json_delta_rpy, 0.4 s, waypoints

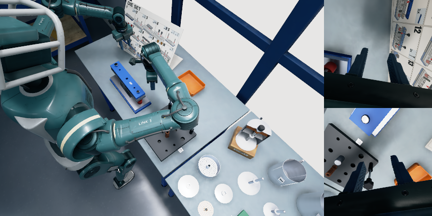R 420 -102 1052, 1 1 -100, 66 75 1, 50. L 521 264 968, 0 0 -100, 99 -11 0, 40. Base. Camera 74 -529 1808, 33 34 -88, 73 -68 1

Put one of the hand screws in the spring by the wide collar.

{"right": {"position": {"x": 26.9, "y": -83.1, "z": -6.6}, "rotation": {"roll": -0.5, "pitch": 0.0, "yaw": 31.2}}, "left": {"position": {"x": -0.1, "y": 0.2, "z": 0.0}}, "base": {"forward": -0.1, "left": -0.1, "turn_left": 0.0}}
